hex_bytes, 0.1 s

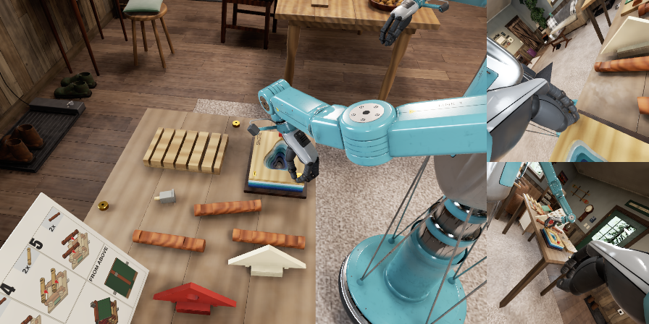R 499 545 1100, -27 94 -21, -76 -34 -56, 12, tips 16 33 125, 21 60 126, 4 60 125. L 151 676 603, -1 100 -1, -76 0 65, 3, tips 22 -40 122, 24 -54 124, 7 -62 127. Base. Camera 748, 0 72 69, 100 -1 0

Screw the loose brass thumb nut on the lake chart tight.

800800800800800800E21800800800800800800800800800800800800800800800FFF80382880E8047DF8158007E580D800800800
